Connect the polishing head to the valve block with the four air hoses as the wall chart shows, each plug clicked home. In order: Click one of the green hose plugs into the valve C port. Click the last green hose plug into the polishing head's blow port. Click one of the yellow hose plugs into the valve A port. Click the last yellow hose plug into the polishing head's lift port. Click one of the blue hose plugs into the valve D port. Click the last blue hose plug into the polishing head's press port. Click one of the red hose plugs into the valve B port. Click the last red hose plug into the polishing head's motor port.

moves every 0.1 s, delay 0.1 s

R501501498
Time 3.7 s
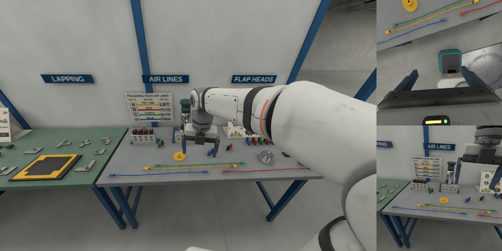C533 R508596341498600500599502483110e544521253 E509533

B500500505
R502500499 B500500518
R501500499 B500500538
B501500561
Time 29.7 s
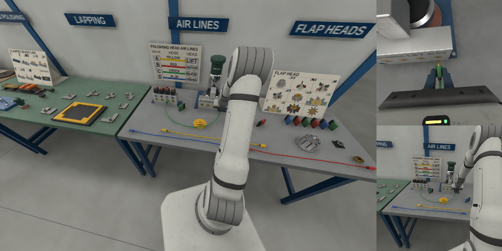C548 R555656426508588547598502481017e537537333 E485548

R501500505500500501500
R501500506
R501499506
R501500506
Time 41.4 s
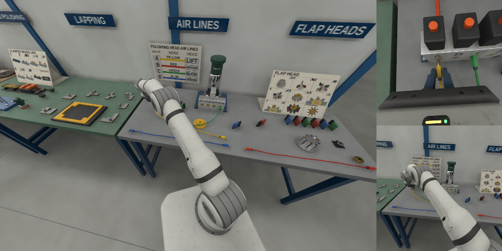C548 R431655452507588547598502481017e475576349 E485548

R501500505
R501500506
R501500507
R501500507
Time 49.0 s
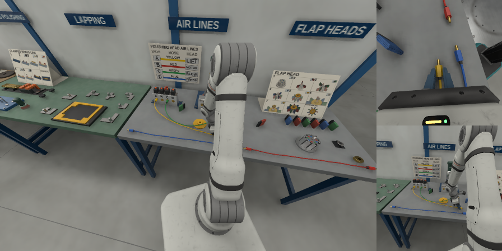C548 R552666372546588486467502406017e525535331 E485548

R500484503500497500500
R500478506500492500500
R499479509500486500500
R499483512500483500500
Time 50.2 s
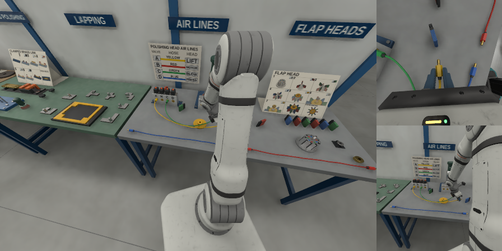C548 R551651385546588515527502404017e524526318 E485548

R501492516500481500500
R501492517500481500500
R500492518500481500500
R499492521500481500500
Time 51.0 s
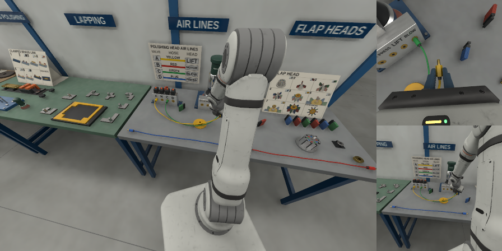C548 R551644402531588537574502433017e528525315 E485548

R495494539500481500500
R493499537500481500500
R491507533500480500500
R490517526501481500500
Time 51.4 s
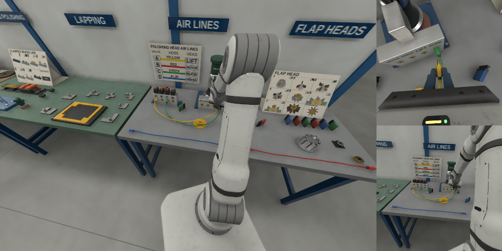C548 R548642418519588544590502456017e529529322 E485548

R490526521501483500500
R492528515500488500500
R496523509500493500500
R498514504
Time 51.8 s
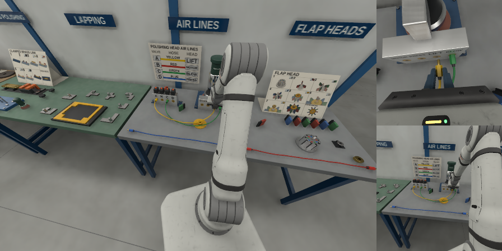C548 R544652427509588547598502478017e531535332 E485548

R500506500
hold
hold
hold
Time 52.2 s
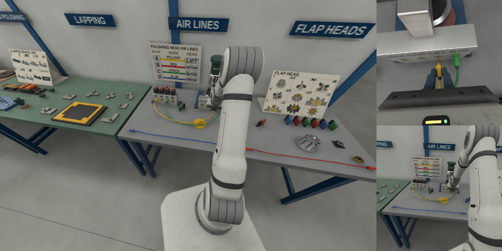C548 R544655428507588548598502481017e532537334 E485548

R500500501
R500500502
R501500504
R501500505
R501500505
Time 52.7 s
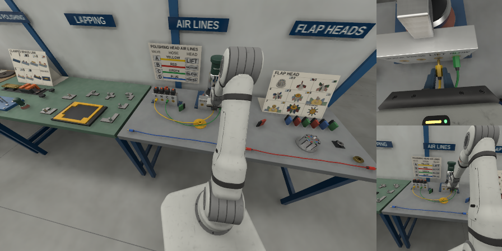C548 R544656429507588548598502481017e532538335 E485548

R501500506
R501500506
R501500506
R501500507
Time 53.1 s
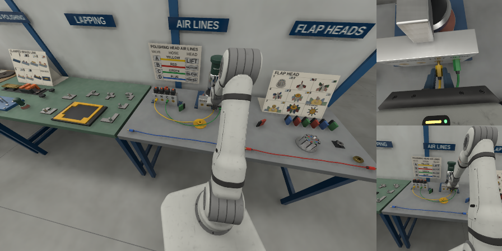C548 R544656432507588547598502480017e532539336 E485548

R501500507
R501500507
R502500509
R502500510
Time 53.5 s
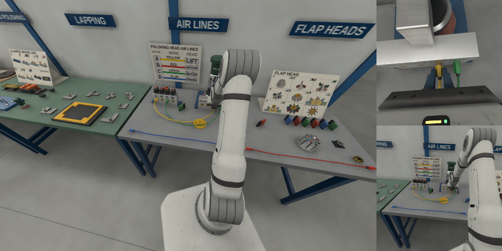C548 R545656433507588547598502480017e532540338 E485548

R502501511
R502501511
R500501501501500500500
hold
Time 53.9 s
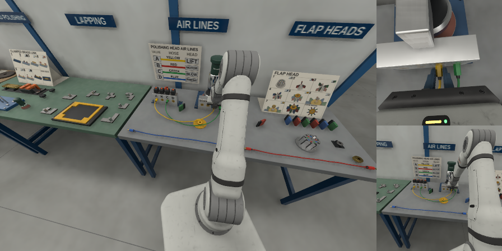C548 R545656435507589546598502480017e533541339 E485548

hold
R500500501
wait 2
R500500500
R500500499
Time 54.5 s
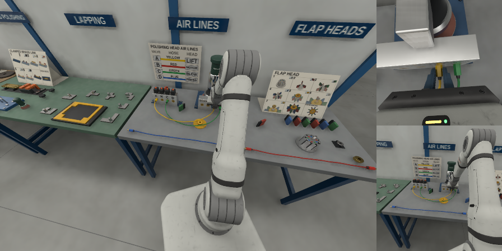C548 R545656434507588547598502480017e532540338 E485548

hold
R500500498500500499500
hold
hold
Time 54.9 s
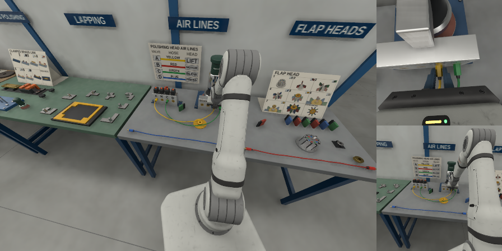C548 R545656434508588548598502481017e532540337 E485548

R500500498500500500516
hold
hold
hold
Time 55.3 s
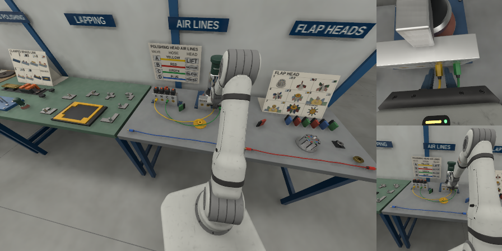C548 R545656434508587548598502481030e532540337 E485548

R500498500
R499489497
R498479493500499500500
R492472484500495500500
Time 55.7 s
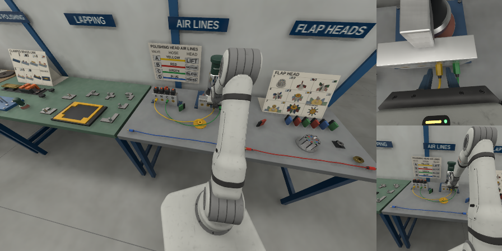C548 R545653433508588548598502481033e532539336 E485548

R483472477499491500500
R467481478500487501500
R454491482500485501500
R447498485500485500500
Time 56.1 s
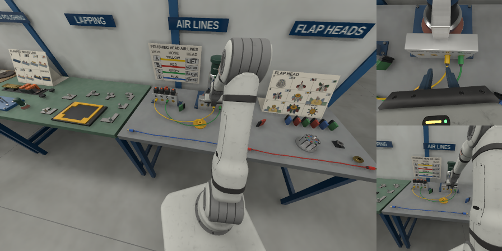C548 R535643424500588548600502495033e529531326 E485548

R446499486500485500500
R447500486499484500500
R447500486499484500500
R447500486500484501500
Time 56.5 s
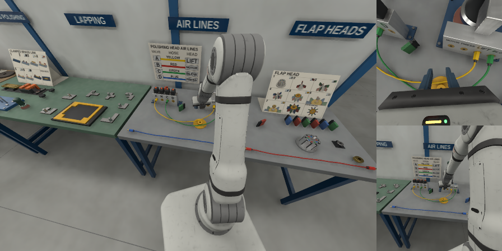C548 R512643418490588547598502518033e522528321 E485548

R447500485500484501500
R447499485500485501500
R446499485500485500500
R446500486500484500500
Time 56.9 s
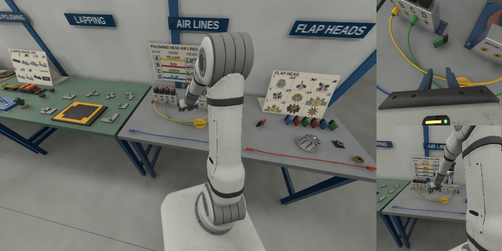C548 R489643411479588543592502539033e516527319 E485548

R447500486500484501500
R447500486499485501500
R447499485500485500500
R447499485500484500500
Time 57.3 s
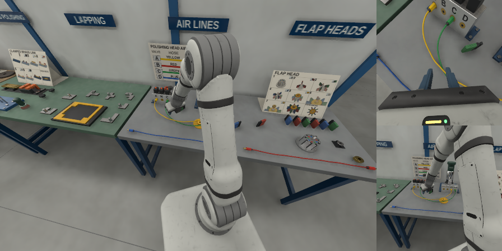C548 R467643405470588537581502559033e509528318 E485548

R448499485500484501500
R448499485500484501500
R447499485500485501500
R447499485500485500500
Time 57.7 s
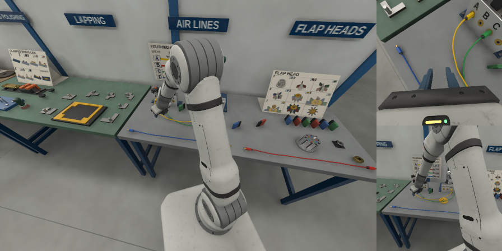C548 R444643399462588530565502576033e501530318 E485548

R448500485499484500500
R449500485499484501500
R449502485500484501500
R449507485500485501500
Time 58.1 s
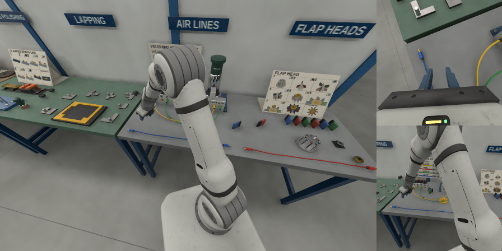C548 R422643392457588520546503589033e492533319 E485548

R452514486500485500500
R461523488500486500500
R471528490500487501500
R482525493500491501500
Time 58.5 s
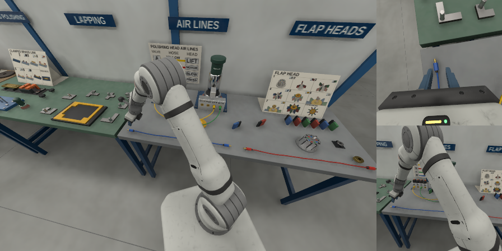C548 R404651386454588510526503597033e481541323 E485548

R491518496500494501500
R496509498
R499503500500499500500
hold
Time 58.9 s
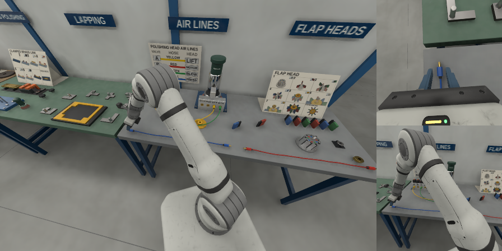C548 R400657385452588506518503598033e476546326 E485548

hold
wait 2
R500506499
R500513500
R499517500
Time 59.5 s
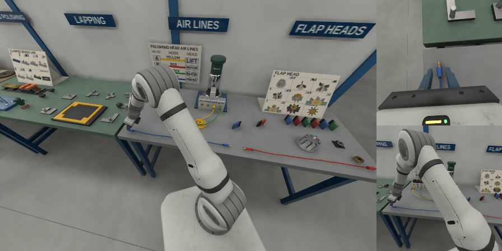C548 R400658385452588506518503598033e476547327 E485548

R500517501
R500513500
R500509500
hold
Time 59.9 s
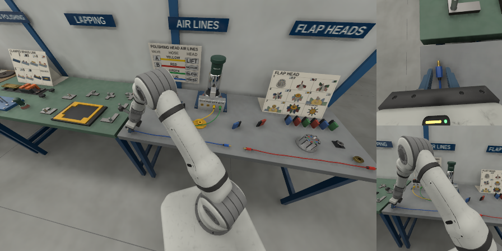C548 R400665385452588506518503598033e474550329 E485548

hold
hold
R501500500
hold
R500500500500500500468
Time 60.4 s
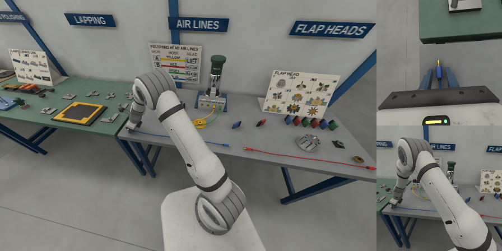C548 R400666385452588506518503598033e474551329 E485548

hold
hold
hold
hold
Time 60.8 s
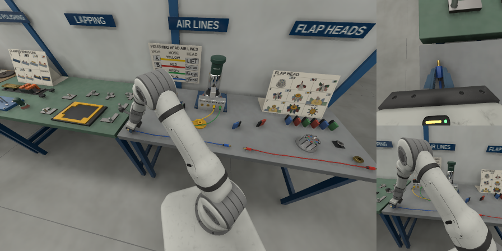C548 R400666385452588506518503598017e474551329 E485548

hold
R500494500501501500500
R500484501501502500500
R500472502500505500500
R501461504499510500500
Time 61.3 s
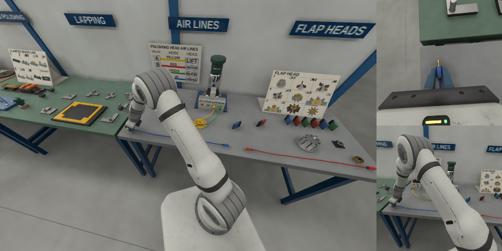C548 R400662385453588508520502598017e474549328 E485548

R503458508500515500500
R506462511500517500500
R510469515500518500500
R514474518500518500500
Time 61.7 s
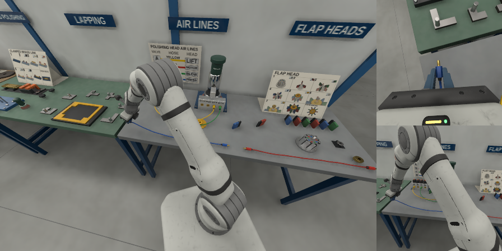C548 R401645389455588518541503591017e479541322 E485548

R517478519500518500500
R519481520500518500500
R522485522500519500500
R525489523500519500500
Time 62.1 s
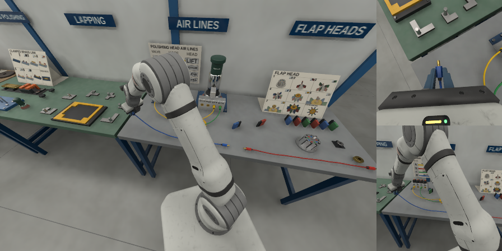C548 R409636398461588529563503577017e483537319 E485548

R528493524500518500500
R530496526500518500500
R533500528501518499500
R535504529500518499500
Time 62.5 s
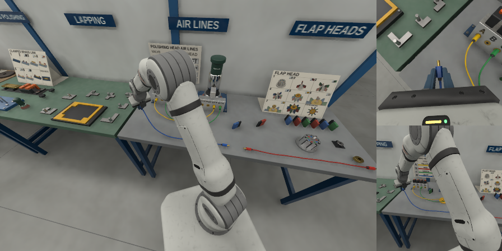C548 R421634409470588538582503558017e487536320 E485548

R538507530500518500500
R540510531500518500500
R541512531500518500500
R541513531500519500500
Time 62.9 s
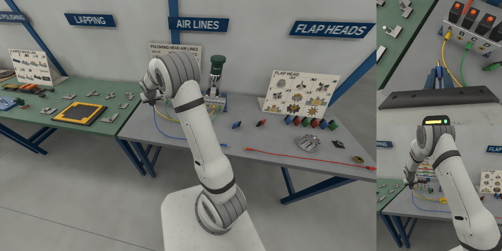C548 R437637422481588544594503534017e490538326 E485548

R540514529501519499500
R538513528501518499500
R534513526500518500500
R530513523500518500500
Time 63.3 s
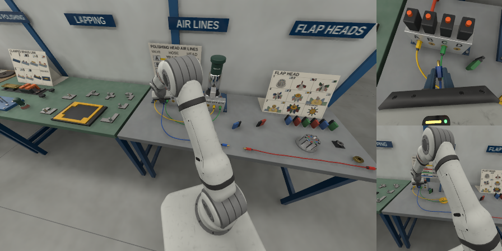C548 R454643434494588548600502508017e493543333 E485548

R525515519500517499500
R519519516501515499500
R512521513501511500500
R507519508500506500500
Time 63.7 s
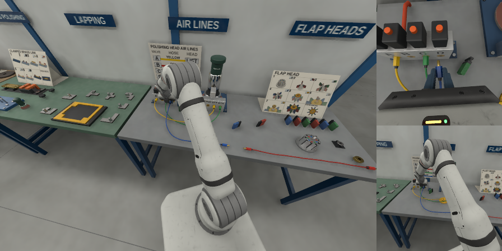C548 R464651443506588548599502484017e493549340 E485548

R503512504
R501506501
hold
hold
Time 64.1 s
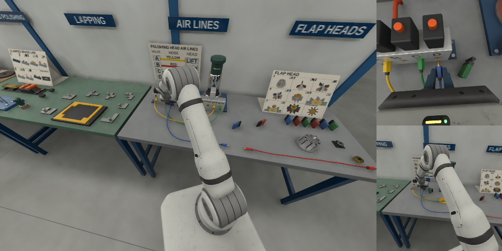C548 R465655444507588547598502481017e492554344 E485548

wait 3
R500499501
R500499503
R500499504
R500499505
R501499505
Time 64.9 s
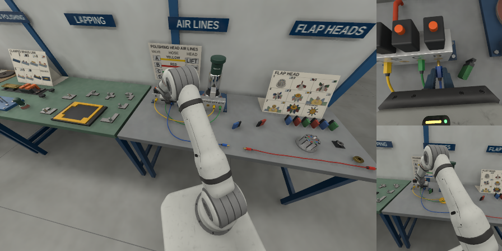C548 R465655445507588547598502481017e492554344 E485548

R501500505
R502500506
R502500509501501500500
R502500511
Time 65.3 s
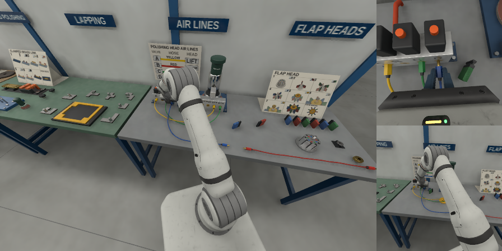C548 R465655447507588547598502481017e492555346 E485548

R502498509
R501498507
R502498509
R502498510
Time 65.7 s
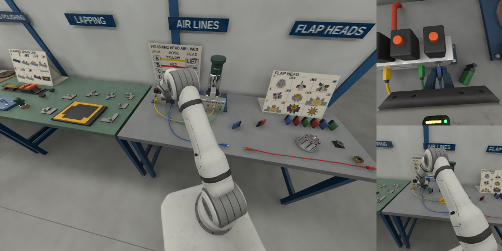C548 R466655449508588546598502480017e493557347 E485548

R502498511
R502498511
R500500501500500500500
R500499501502500500500
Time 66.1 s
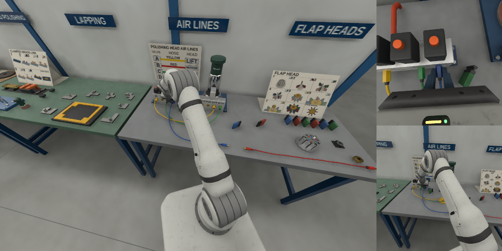C548 R466655451508589546598502480017e493559349 E485548

hold
hold
hold
hold
R500499501501499500516
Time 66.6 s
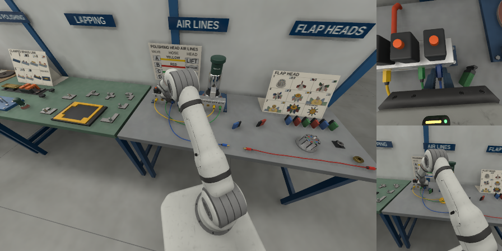C548 R466656450508588547598502480017e493558347 E485548

R500498501
hold
hold
R500499500
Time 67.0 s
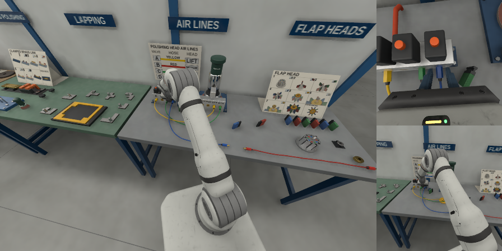C548 R466655450508588547598502481033e493557347 E485548

R500491497
R500480493500501500500
R502472481500505500500
R507472469500510500500
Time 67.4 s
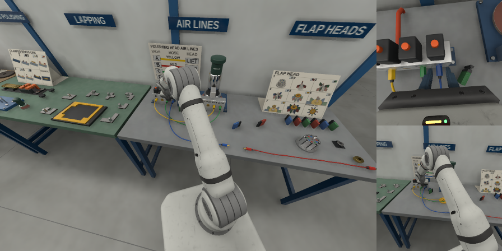C548 R466650448508588547598502479033e493555345 E485548

R520480462500515500500
R533490460500517500500
R542498460500518500500
R544500460500518500500
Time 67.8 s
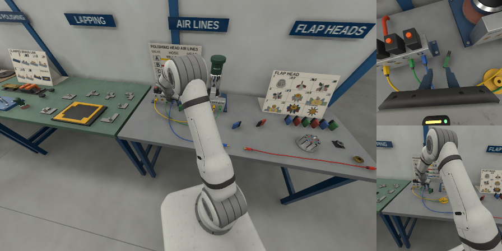C548 R476643433518588545591503459033e496543335 E485548

R544501459499518500500
R543501459499518500500
R543501459500518500500
R543501459500518500500
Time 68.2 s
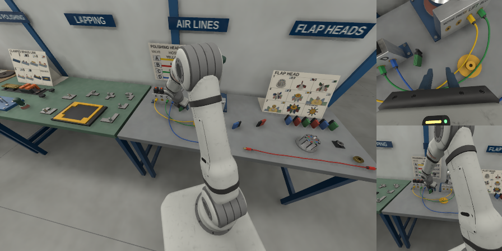C548 R494643416528588539578503437033e503534326 E485548

R543501460499518500500
R543501460499518500500
R543501459500517500500
R542500459500517500500
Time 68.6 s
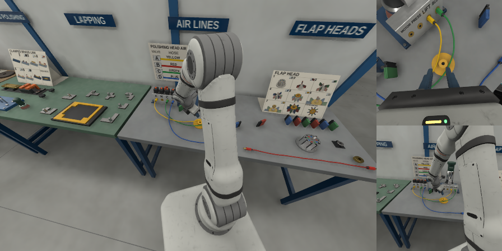C548 R512643399537588531559504419033e510527317 E485548

R542499459499518500500
R542500459499518500500
R542501458499518499500
R541501458500518499500
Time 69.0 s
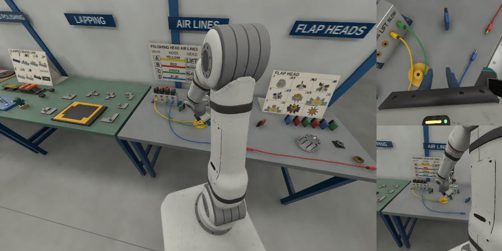C548 R530643381543588520537504407033e516522309 E485548

R540505459500518500500
R539512460499517500500
R533521466499516500500
R526529473500515500500
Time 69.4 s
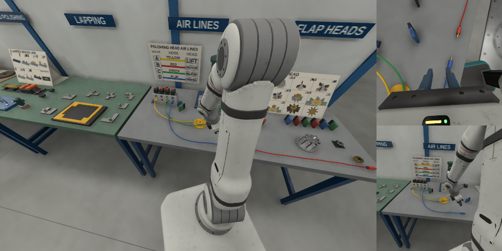C548 R547647364546588509512503401033e522520303 E485548

R517528482500512500500
R509522490499509499500
R503512496
R501505499500501500500
